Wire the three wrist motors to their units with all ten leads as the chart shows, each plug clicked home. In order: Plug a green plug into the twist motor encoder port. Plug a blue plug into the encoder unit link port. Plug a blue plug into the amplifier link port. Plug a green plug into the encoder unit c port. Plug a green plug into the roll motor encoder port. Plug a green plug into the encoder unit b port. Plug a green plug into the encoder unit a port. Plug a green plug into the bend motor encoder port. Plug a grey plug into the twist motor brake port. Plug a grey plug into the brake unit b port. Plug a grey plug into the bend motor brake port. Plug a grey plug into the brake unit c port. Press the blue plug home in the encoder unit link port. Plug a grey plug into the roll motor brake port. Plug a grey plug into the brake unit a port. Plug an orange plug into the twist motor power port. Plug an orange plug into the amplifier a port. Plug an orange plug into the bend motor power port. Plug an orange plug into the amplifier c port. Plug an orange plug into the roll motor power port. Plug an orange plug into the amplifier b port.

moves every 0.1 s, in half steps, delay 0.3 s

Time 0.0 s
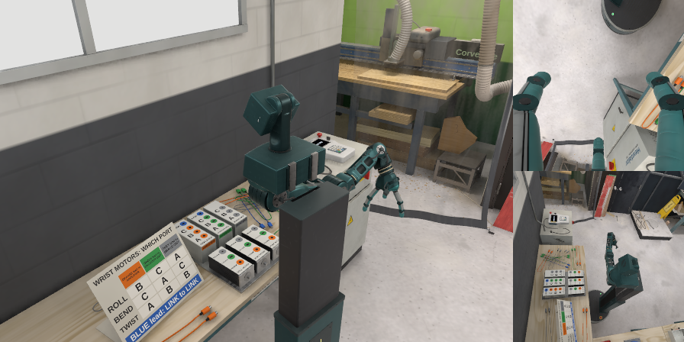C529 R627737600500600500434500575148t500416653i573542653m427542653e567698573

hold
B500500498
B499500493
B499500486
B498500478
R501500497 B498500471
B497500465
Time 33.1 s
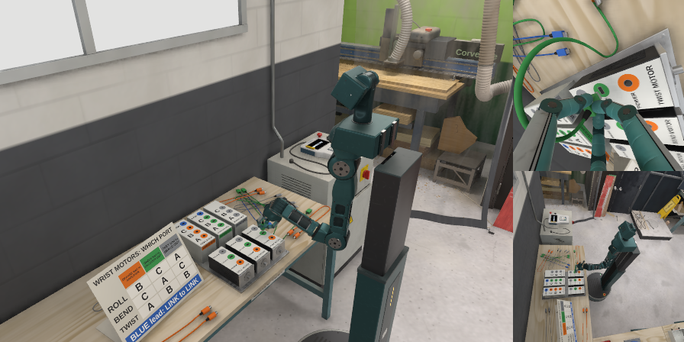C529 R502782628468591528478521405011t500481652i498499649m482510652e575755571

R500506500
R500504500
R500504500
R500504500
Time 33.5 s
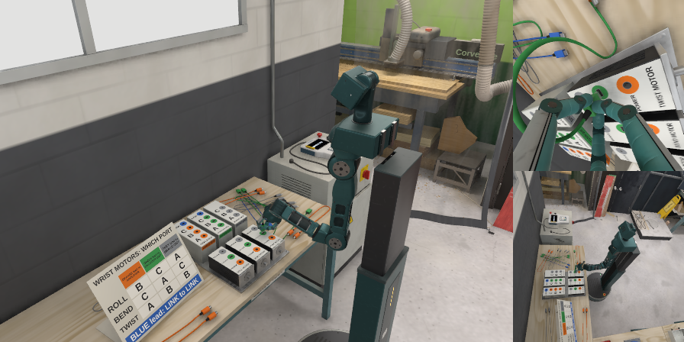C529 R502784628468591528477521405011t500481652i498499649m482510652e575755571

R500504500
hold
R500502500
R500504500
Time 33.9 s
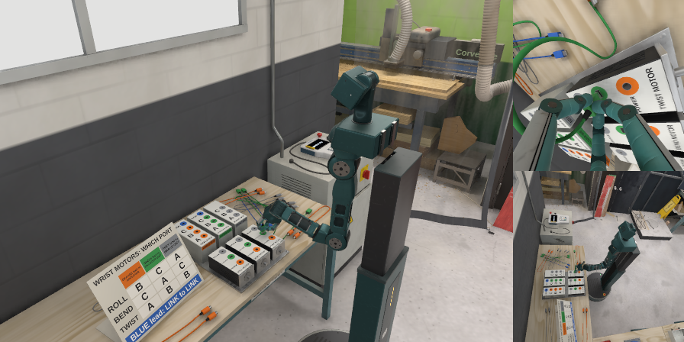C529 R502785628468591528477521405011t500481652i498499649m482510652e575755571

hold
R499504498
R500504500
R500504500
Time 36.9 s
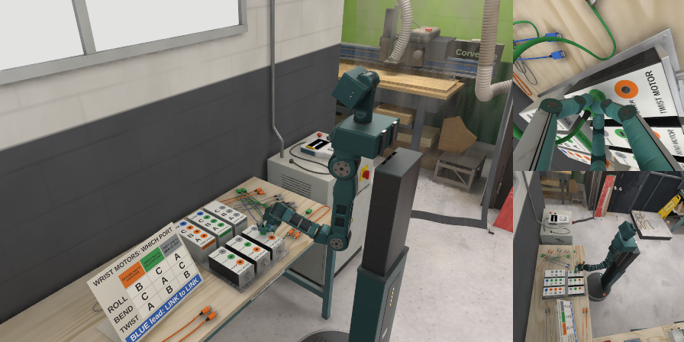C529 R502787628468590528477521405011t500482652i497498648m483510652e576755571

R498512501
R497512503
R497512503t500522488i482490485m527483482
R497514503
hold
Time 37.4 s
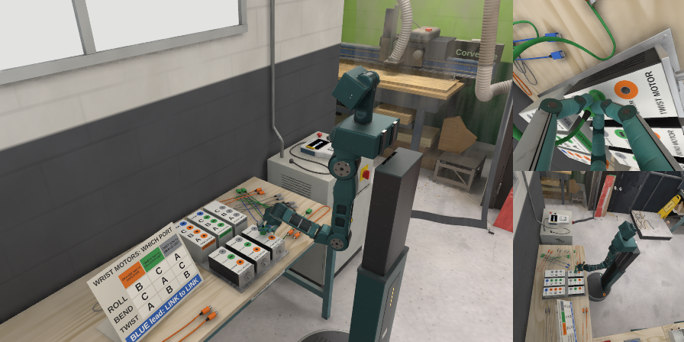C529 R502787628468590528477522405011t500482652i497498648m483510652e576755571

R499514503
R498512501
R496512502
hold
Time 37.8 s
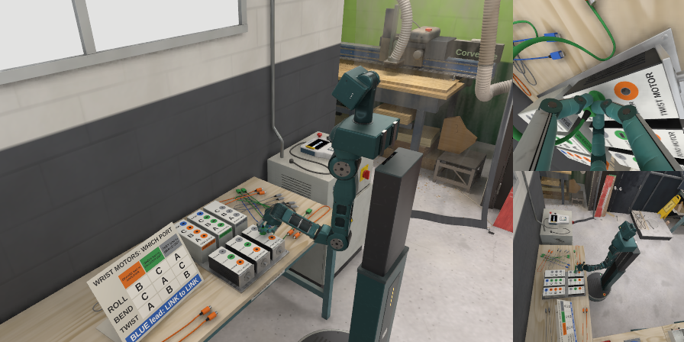C529 R502788628468590528477521405011t500482652i497498648m483510652e576755571

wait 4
R499508503
R499506503
R499504503m527483482
Rm527483482
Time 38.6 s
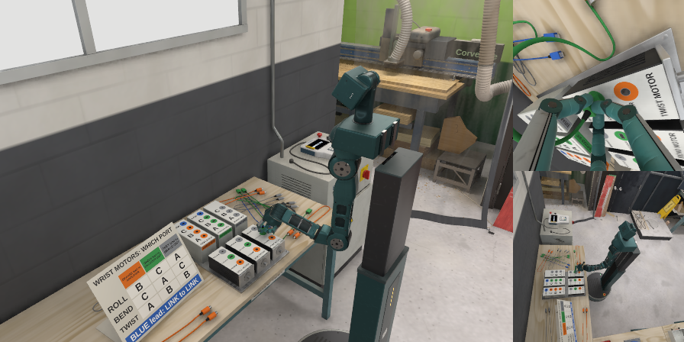C529 R502788628468590528477522405011t500482652i497498648m483510652e576755571

R499502503m527483482
Rm527483482
R498500501m527483482
Rm527483482
R498498501t500521489i484491487m525484484
R498496501i483490486m526483482
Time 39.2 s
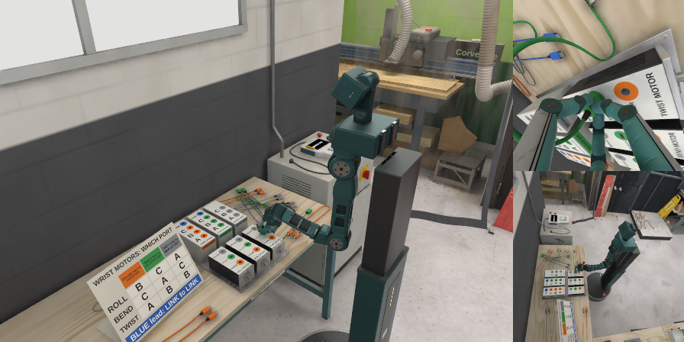C529 R502788628468591528477521405011t500482652i497499649m483510652e576755571

Rt500522488i482490485m527483482
R498494501m527483481
Rm527483481
Rm527483481
R500494500m527483481
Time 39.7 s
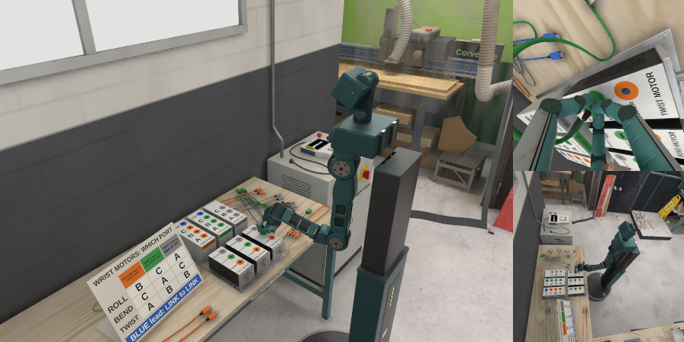C529 R502788628469591528477521405011t500482652i498499649m483510652e576755571

Rm527483481
Rm527483481
R500500500500500500500m527483481
Rm527483481
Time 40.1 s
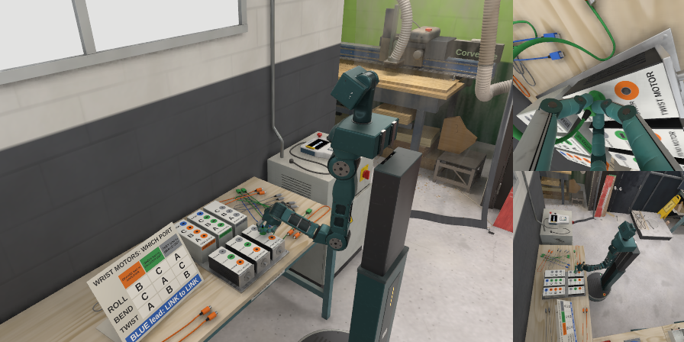C529 R502788628469591528477521405011t500482652i498499649m483510652e575755571

Rm527483481
Rm527483481
Rm527483482
Rm527483482
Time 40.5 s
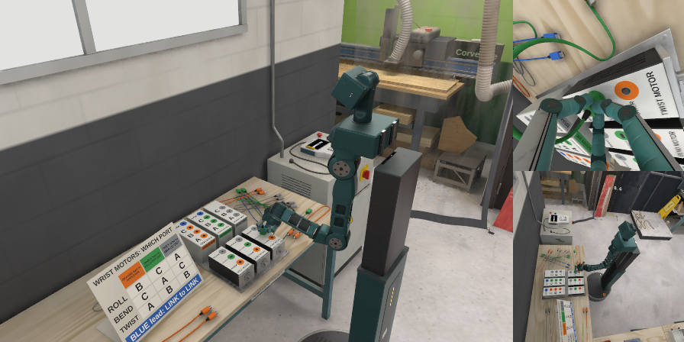C529 R502788628469591527477521405011t500482652i497499649m483510652e575755571

Rm527483481
Rm527483481
Rt500517491i486492489m521486487
Rt500506498i495497497m508495497
Rt500499500i501500500m499500500
Rt500499500i501501500
Rt500499500i502501500m499501500
Rt500498500i502501500m499501500
Rt500495500i508504501m495503500
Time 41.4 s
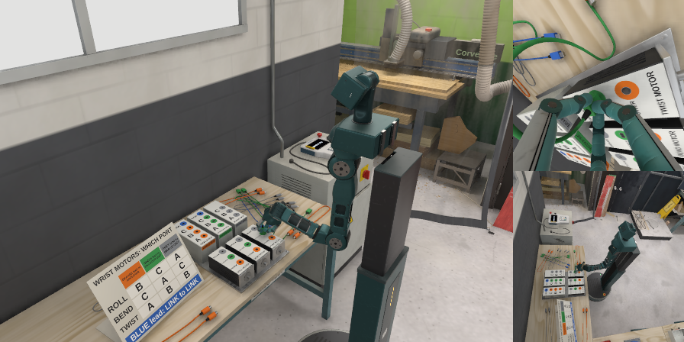C529 R502788628469591528477521405012t500480653i498499649m482511653e575755571

Rt500492499i516509502m493504499
Rt500495500i519511503m495503500
Rt500499500i515509502m499501500
Rt500503500m502499500
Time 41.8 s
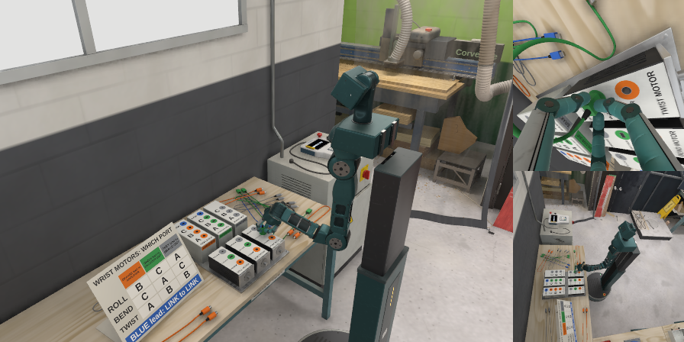C529 R502788628468591528477521405018t500476653i503502649m478513653e575755571

R502490499i504503501m504498500
R504482498
R501478497501500502500
R501480497t500497500i504502500m498501500
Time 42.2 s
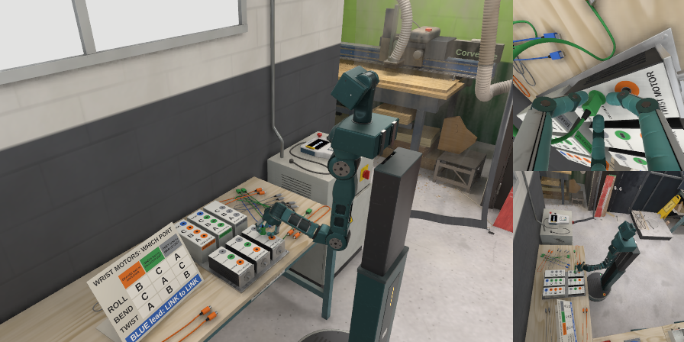C529 R502788628469591528477521405034t500474652i520511652m476514652e575755571

R507476495
R511470491
R512466488
R512466488
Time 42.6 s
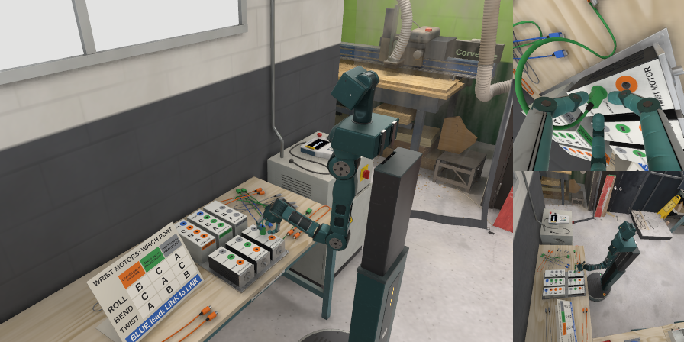C529 R503783628468591528477521405036t500473652i522513652m477513652e575755571

R512466488
R512466488
R511464489
R510466492
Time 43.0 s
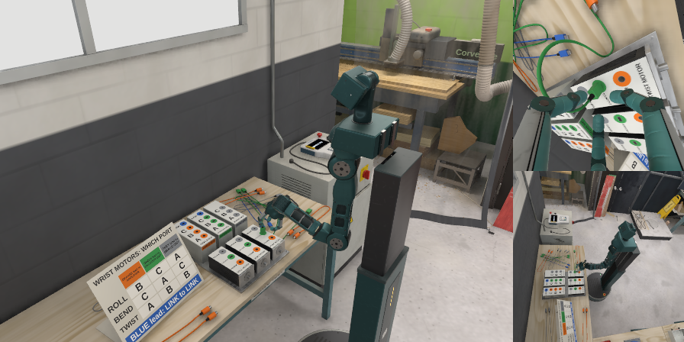C529 R505776625468590528477521405039t500472652i524514652m476514652e576755571

R507480495
hold
hold
hold
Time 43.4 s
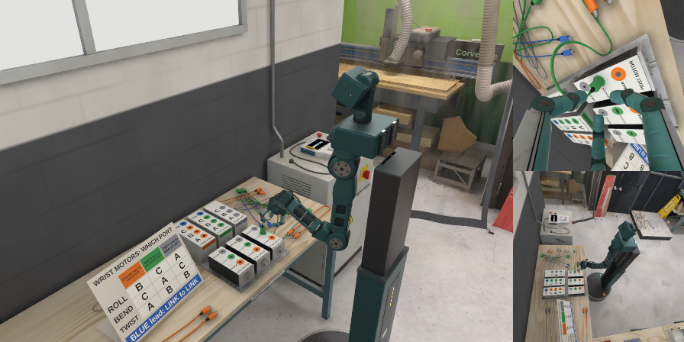C529 R508769623468590528477521405039t500472652i524514652m476514652e575755571

R500496500
R500482500e498482501
R500464500e498464501
R500452500e496456502
R500450500e493458503
R500454500e494460502
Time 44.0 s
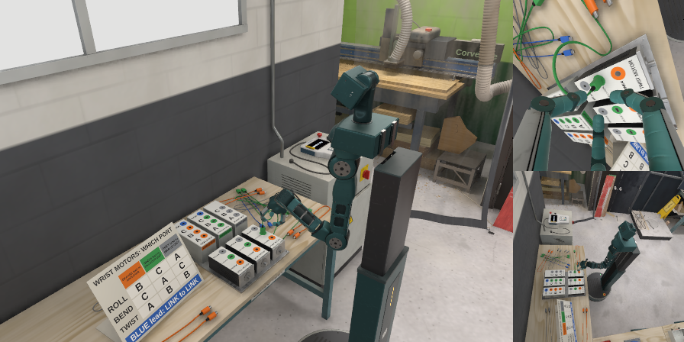C529 R508767623468591528477521405039t500472652i524514652m476514652e575754571

R500462500e500460500
R500476500e507460497
hold
hold
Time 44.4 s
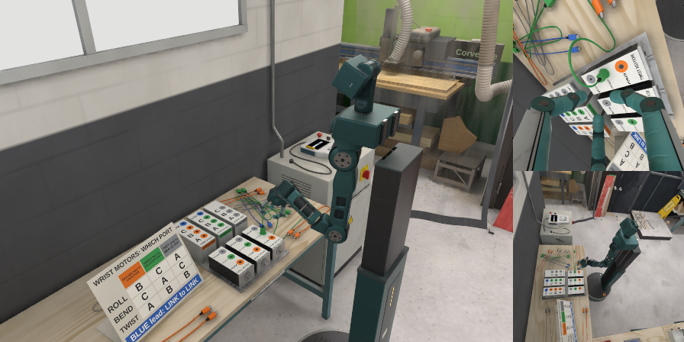C529 R508757623468591528477521405039t500472652i524514652m476514652e574745572

hold
hold
hold
R500498500 B502500500
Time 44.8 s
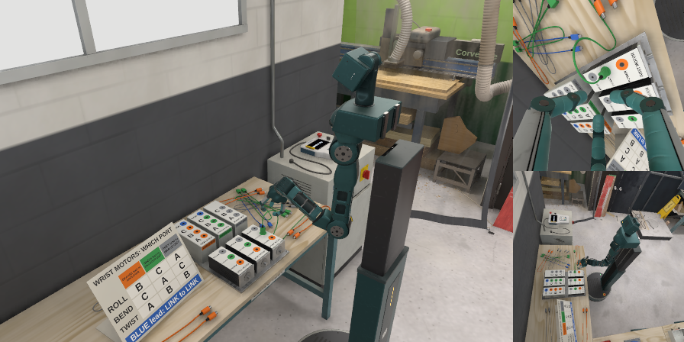C529 R508754623468591528477521405039t500472652i524514652m476514652e575740571

B509500500
B520500500
B532500500
B543500500
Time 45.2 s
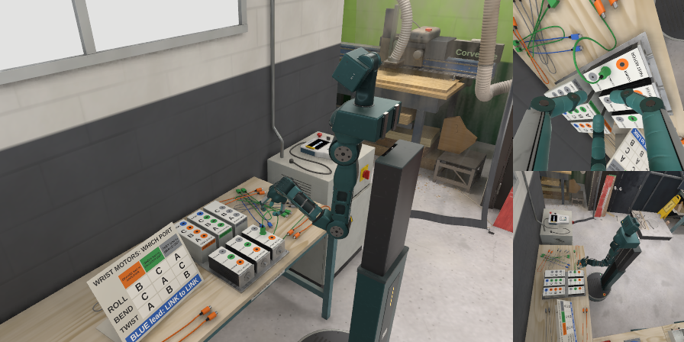C529 R508754623468591528477521405039t500472652i524514652m476514652e575740571

B552500500
B560500500
B565500500
B567500500
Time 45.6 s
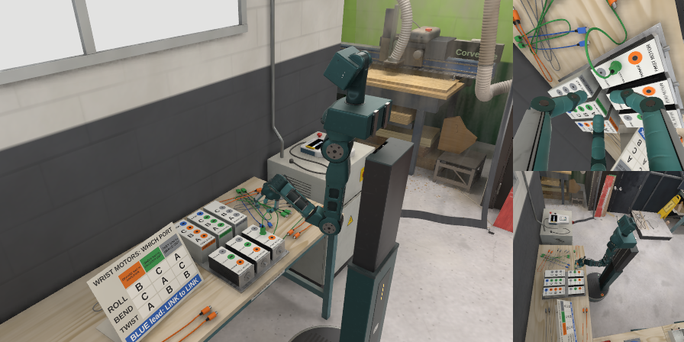C529 R499753630468590528477521405039t500472652i524514652m476514652e565740579

B566500499
B564500499
B560500500
B553500500
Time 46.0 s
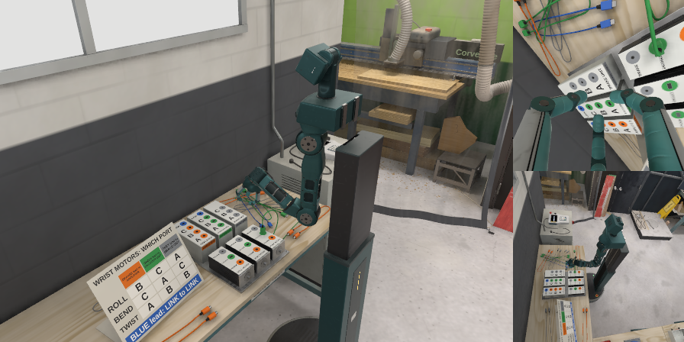C529 R477754647468591528477521405039t500472652i524514652m476514652e544740596

B544500500
B533500500
B521500500
B510500500
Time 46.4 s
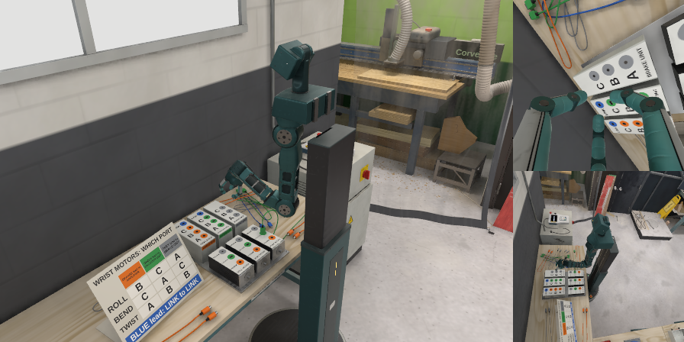C529 R457754664468591528477521405039t500472652i524514652m476514652e524740611

hold
hold
hold
hold
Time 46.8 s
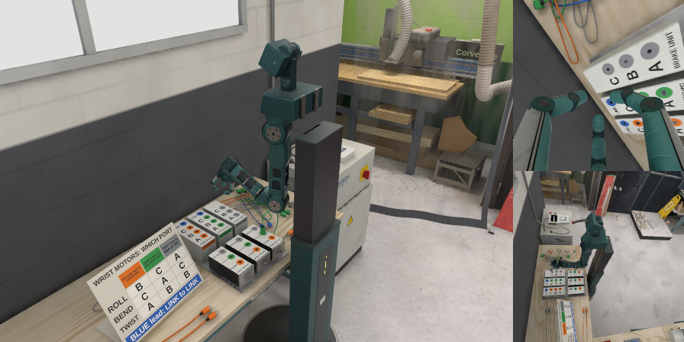C529 R449754670468591528477521405039t500472652i524514652m476514652e516740618

hold
hold
hold
hold
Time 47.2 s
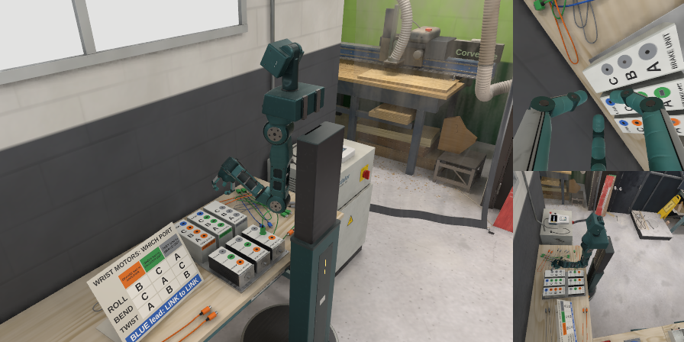C529 R450754670468590528477521405039t500472652i524514652m476514652e516740618

R508508503496502495500t500501500i499499500m501499500
R515518509492504490500t500505499i494497498m506497498
R522528517487508484500t500502500i498499500m502499500
R528536521483510479500t500503499i496498499m504498499
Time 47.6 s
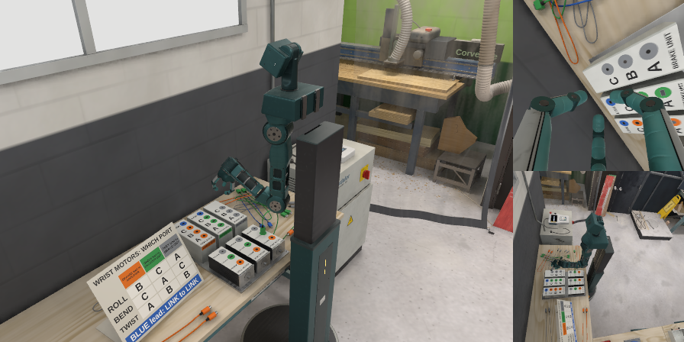C529 R449754670468591528477521405039t500472652i524514652m476514652e516740618

R530536524481510480500t500507498i492495497m509495497
R530536524481510480500t500499501i501501501m499501501
R531534522480510478500
R532534519478510479500
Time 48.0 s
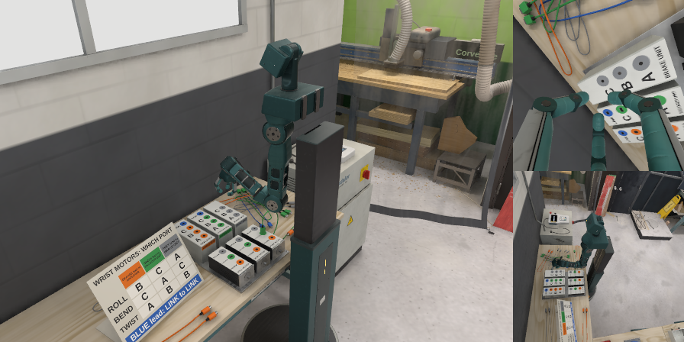C529 R454759673479596521474515405033t500475652i521512652m479512652e513740619

R533534521479510481500t500499500
R532534519479510481500
R532534519479508481500
R529534518477508481500
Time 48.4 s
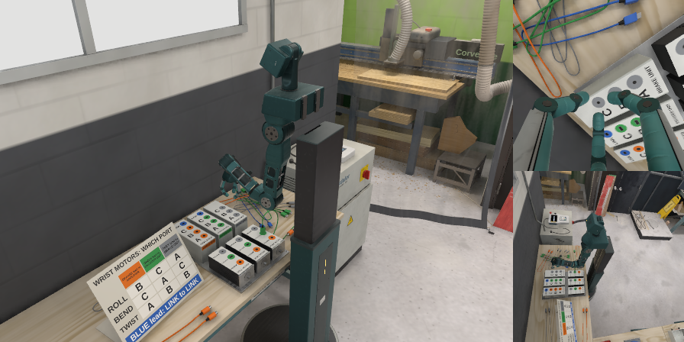C529 R461767677495600507469505405033t500475653i521512652m479512652e508740623

R530534516477508481500
R530534516477508481500
R530534514475506482500
R529534512475506482500
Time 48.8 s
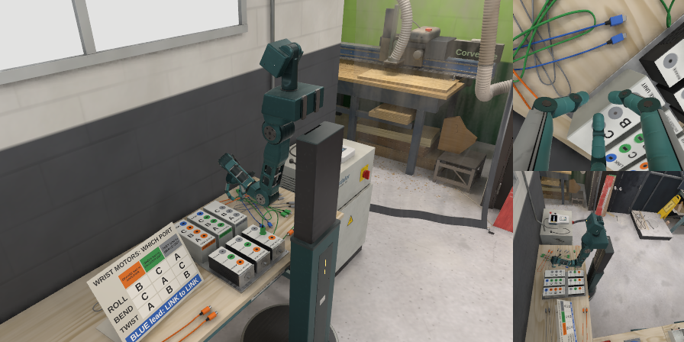C529 R468775681509599490462494407034t500475652i522513653m478513653e503738629

R527536508477506481500
R526536504476506484500
R526534500476506484500
R527534497476504484500
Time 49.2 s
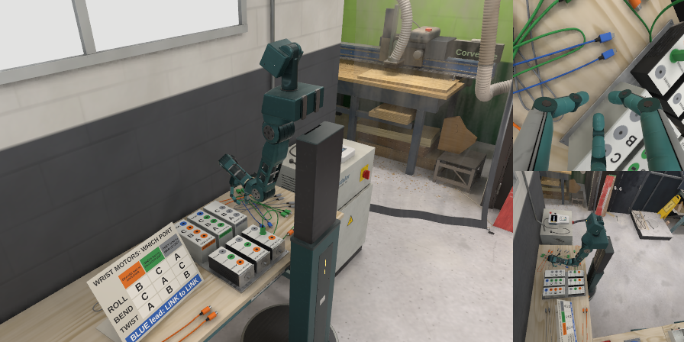C529 R475782683521594472456483412034t500475652i522513653m478513653e499736636

R527534493476504484500
R527532493477504486500
R527530491479504487500
R526530489480504489500
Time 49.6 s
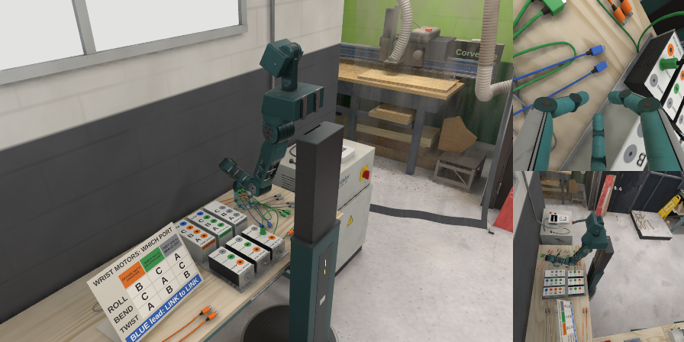C529 R481789683531583454450473418034t500475652i522513653m478513653e496734643

R525526487482502488500
R523524488483502490500
R524522486484502492500
R524520486486504493500
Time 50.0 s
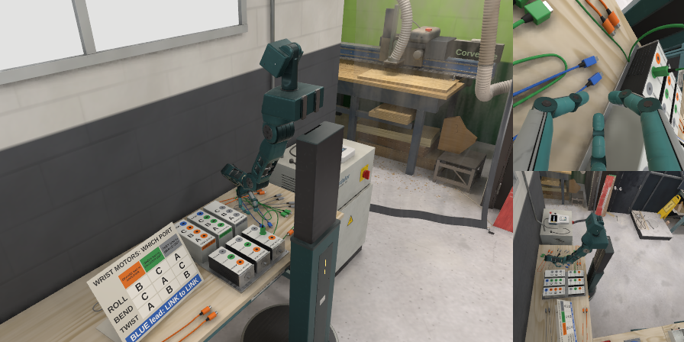C529 R487796680537571440444465424034t500475652i522513653m478513653e493731650

R519516488490502496500
R512508493492502497500
R507504495
hold
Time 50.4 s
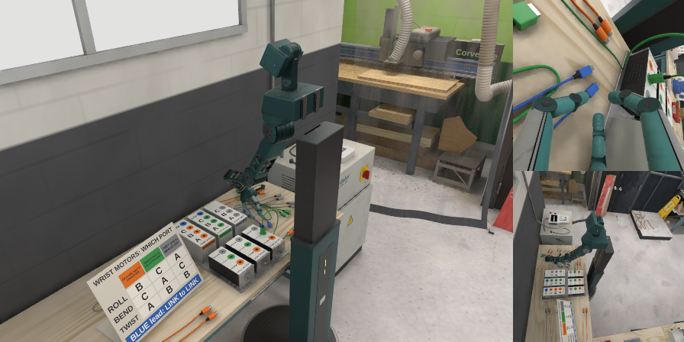C529 R492800677541560431440460430034t500475652i522513653m478513653e491727656

hold
hold
R500502500
R500506500
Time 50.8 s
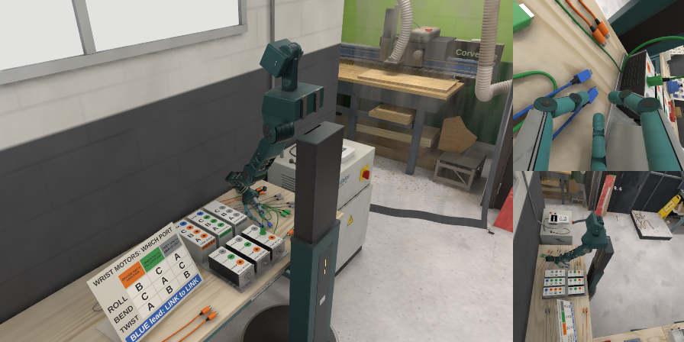C529 R494801676541557429439459432034t500475652i522513653m478513653e490725658

R500510500
R500510500
R501510497
R500510500
R500510500
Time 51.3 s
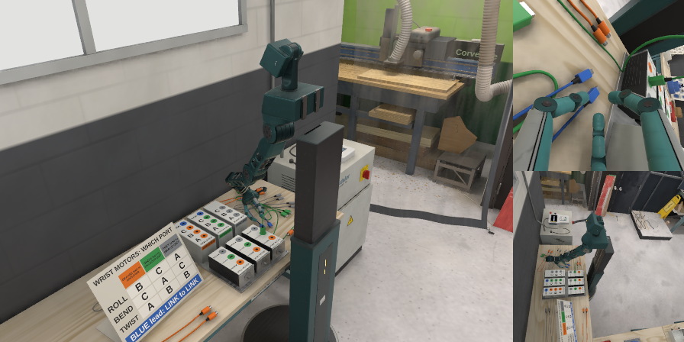C529 R494802676541557429439459432034t500475652i522513653m478513653e489725659

R500510500
R499510498502498499500
R499510498
R501510497
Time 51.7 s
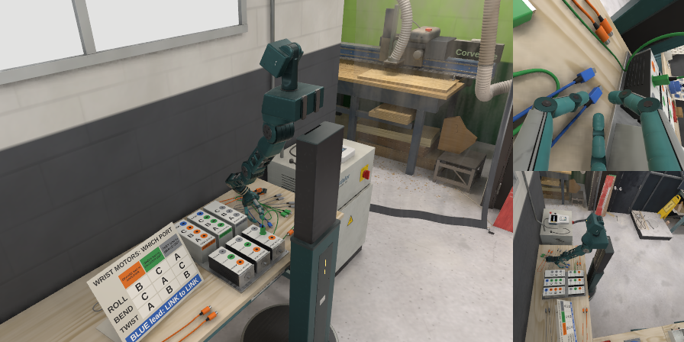C529 R494804676541557429439459432034t500475652i522513653m478513653e488722662

R502504495
R503502492
R505502491
R507502491
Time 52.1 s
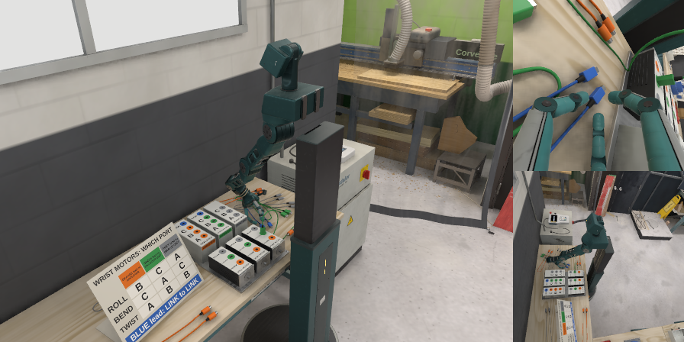C529 R494806675542557430440460431034t500475652i522513653m478513653e485719665

R505500491
R505500491
R504502490
R506502489
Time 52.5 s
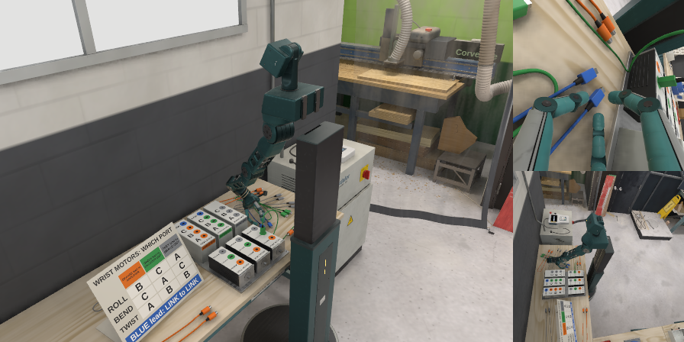C529 R495807674542558430440460431034t500475652i522513653m478513653e488724660

R507500491
R506502493
hold
R500504500
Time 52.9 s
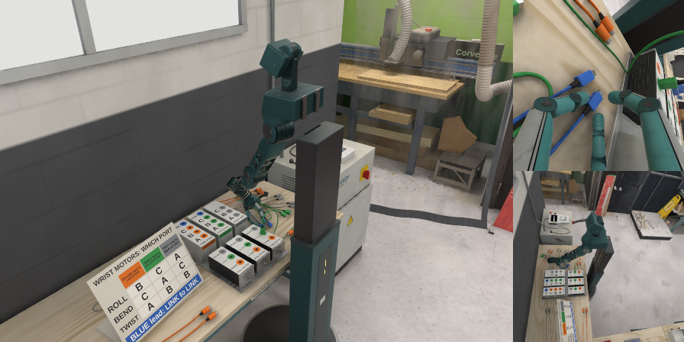C529 R496807671542558430440460431034t500475652i522513653m478513653e491727656

R498504501
R498504501
R498504501
hold
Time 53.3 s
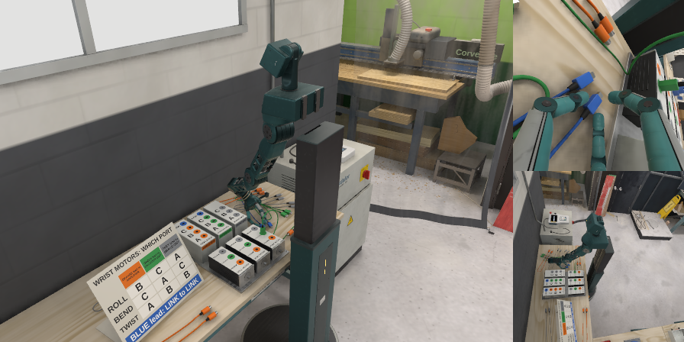C529 R497808671542557430440460431034t500475652i522513653m478513653e491728655

R499502498
R501504497
R502504499
R500504500
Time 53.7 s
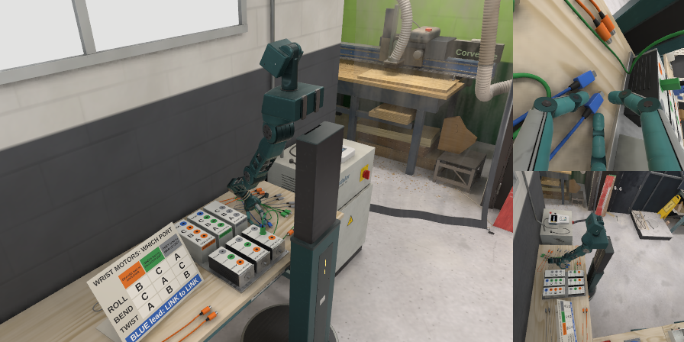C529 R497808671542557429440460431034t500475652i522513653m478513653e490727656

R500500500
Rt500499501
hold
hold
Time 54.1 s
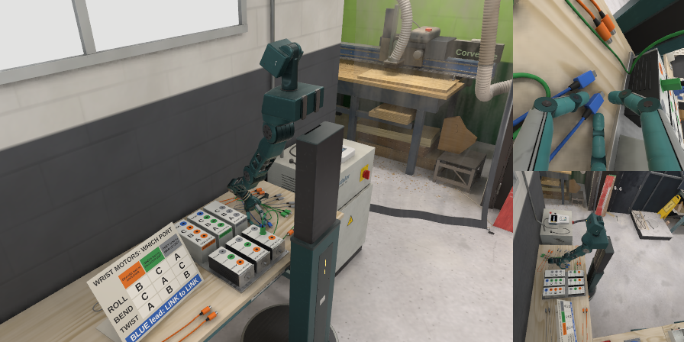C529 R497809670542557429440459431033t500475652i522513653m478512652e490726657

hold
Rt500498500
R500500500t500505500i495497500m505497500
hold
Rt500505500m505497500
Rt500505500i495497500m505497500
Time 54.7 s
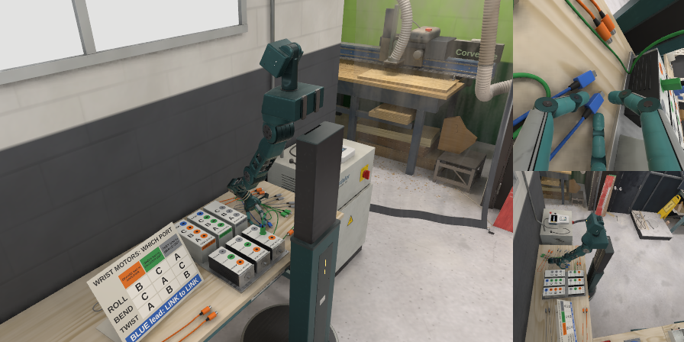C529 R497809670542557430440460431034t500475652i522513653m478513653e490727656

Rt500505500i495497500m505497500
Rt500501500i495497500m501499500
Ri495497500
Rt500499499i495497500
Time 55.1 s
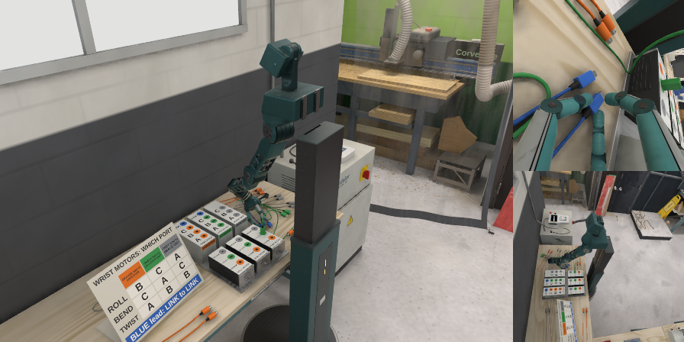C529 R497809671542557430440460431021t500481653i516509653m484509653e490727656

Ri495497500
Ri495497500
Ri495497500
Rt500505498i494497496m507496496
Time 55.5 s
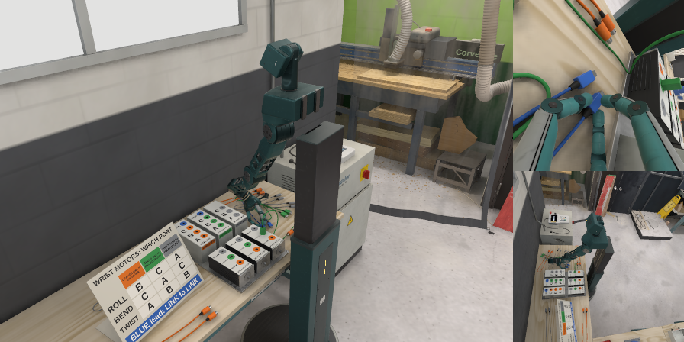C529 R497809671542557430440460431017t500481653i510506653m484509653e490727656

Rt500513494i485492489m518490490
Rt500521489i478487481m526485482
Rt500522488i481489483m527484481
Rt500519490i486492489m524486484
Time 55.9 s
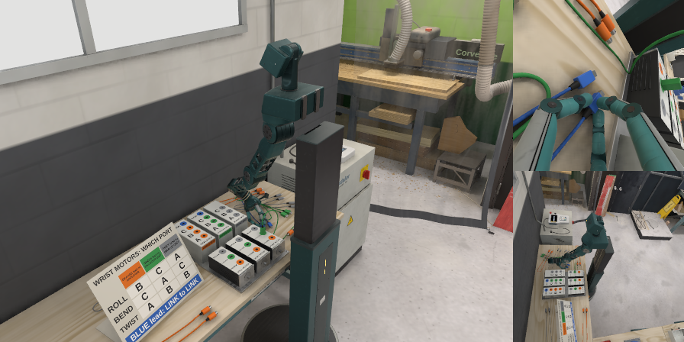C529 R497809671542557430440460431010t500481652i504502651m485509652e490727656

Rt500520489i485491488m525485482
Rt500521488m527484481
hold
Rm526484481
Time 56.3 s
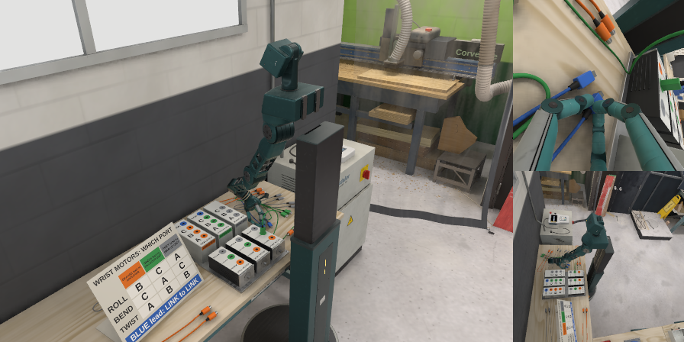C529 R497809670542557429440460431006t500483652i499499647m486508652e490726656

hold
hold
R500494500i487492489m526483481
R500484500m526483481
